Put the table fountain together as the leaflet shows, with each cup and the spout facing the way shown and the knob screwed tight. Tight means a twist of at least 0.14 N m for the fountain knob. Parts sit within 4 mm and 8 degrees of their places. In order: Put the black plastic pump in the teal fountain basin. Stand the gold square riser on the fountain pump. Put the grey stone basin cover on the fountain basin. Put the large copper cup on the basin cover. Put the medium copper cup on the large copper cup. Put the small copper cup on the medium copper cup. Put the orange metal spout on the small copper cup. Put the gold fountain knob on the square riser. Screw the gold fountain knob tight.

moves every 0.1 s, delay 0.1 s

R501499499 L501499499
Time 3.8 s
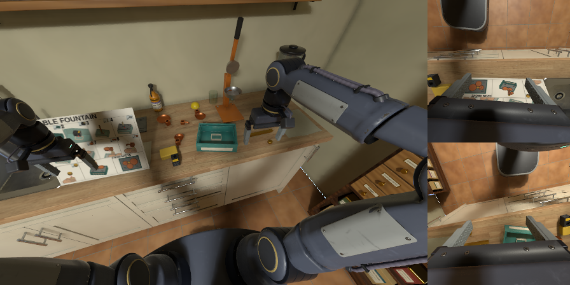C548 R540599340500600500402500483110e572539268 L381612316500600500402500482110e413540246 E490548

B502500504
B506502513
R500500499 B513504526
B519506540
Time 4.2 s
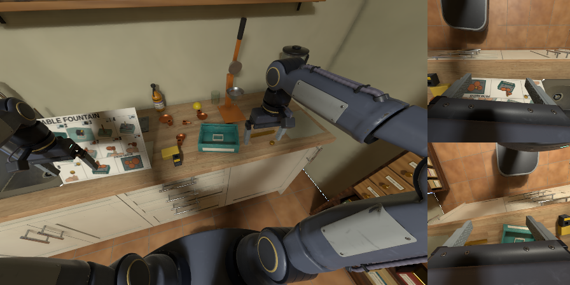C548 R539599341500600500402500482110e572539268 L380612316500600500402500481110e412540246 E490548

B525507553
L499500500 B529509562
B532510569
B535512575
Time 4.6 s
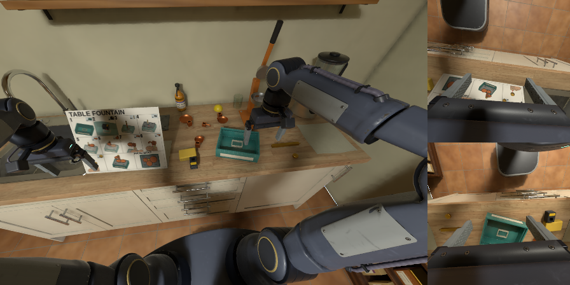C548 R540596340500600500402500481110e574535266 L381609314500600500402500481110e414537245 E490548

B536512578
B537512579
B535511574
B532511569
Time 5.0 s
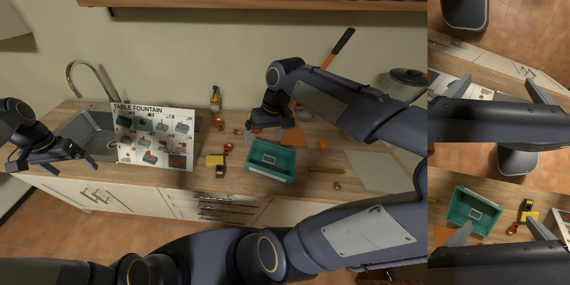C548 R539596342500600500402500480110e575535267 L381609314500600500402500479110e415536244 E490548

B529509562
B525508554
B520506542
B513504528
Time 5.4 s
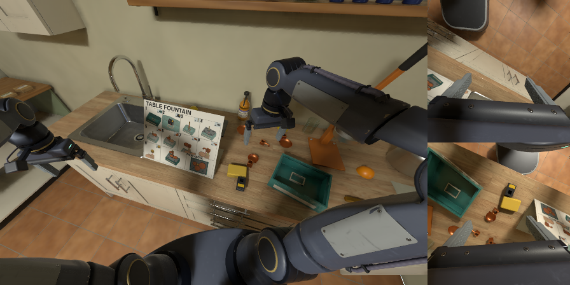C548 R542597341500600500402500481110e575536268 L383610315500600500402500480110e416537245 E490548

R501499498 B507502515
hold
hold
hold
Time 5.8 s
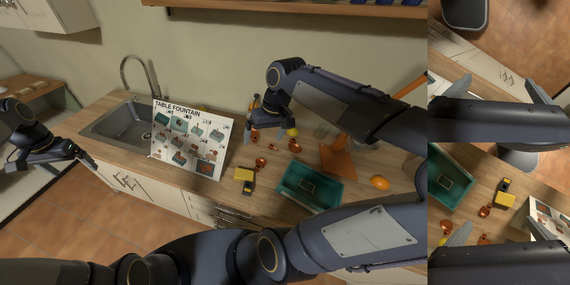C547 R544596340500600500402500482110e575536268 L385609316500600500402500482110e416537245 E490548

hold
hold
hold
hold
E490500
